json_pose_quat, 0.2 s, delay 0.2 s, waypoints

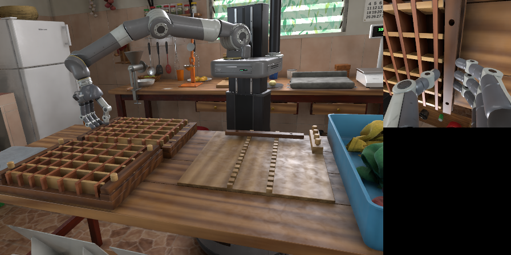R 594 -425 82, -7 25 -97, 26 -93 -26, 32, tips 0 -28 176, 30 27 178, 0 27 178, -30 26 178. Base. Camera 1355 626 418, -78 -55 -30, -56 82 -6
{"arm": {"position": [0.594, -0.425, 0.082], "rotation": [0.130, -0.982, -0.134, 0.016], "gripper": 0.032, "thumb": [0.000, -0.028, 0.176], "index": [0.030, 0.027, 0.178], "middle": [0.000, 0.027, 0.178], "ring": [-0.030, 0.026, 0.178]}, "base": [0.000, 0.000, 0.000]}

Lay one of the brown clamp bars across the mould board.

{"arm": {"position": [0.594, -0.423, 0.082], "rotation": [0.130, -0.982, -0.138, 0.016], "gripper": 0.033}}
